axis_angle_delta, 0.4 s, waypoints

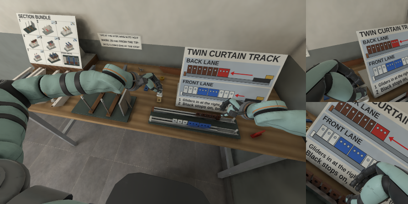R 490 -225 79, 7 25 -97, 100 -4 6, 17, tips 12 24 105, 18 54 105, 4 54 105. L 471 67 188, 3 -64 -77, -100 2 -5, 0, tips 13 -33 104, 18 -45 105, 3 -45 105. Base. Head 12 46. Camera 123 16 549, 61 14 -78, 20 -98 -2

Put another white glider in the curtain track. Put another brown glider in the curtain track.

right position: 2.7 -1.2 7.9; rotation: -0.71 -0.52 0.48 7.2; gripper: 1.7; thumb: 0.0 0.0 0.0; index: 0.0 0.0 0.0; middle: 0.0 0.0 0.0
left position: -2.1 -14.4 -3.7; rotation: 0.25 0.97 0.00 2.9; gripper: 0.0; thumb: 0.1 -0.9 -0.3; index: 0.0 0.6 -0.2; middle: 0.0 0.3 -0.1
base: 0.0 0.0 0.0
head: 0.2 -0.1
